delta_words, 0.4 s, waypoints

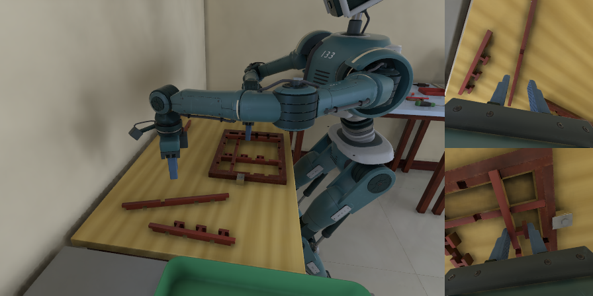R 112 517 999, 0 100 0, 17 0 99, 33. L -136 423 603, 0 100 0, -14 0 99, 35. Base. Camera 548, 0 50 86, 100 0 0

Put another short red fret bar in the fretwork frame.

R down 2 away 1 tipaway 0 close 33 L right 0 B500500500
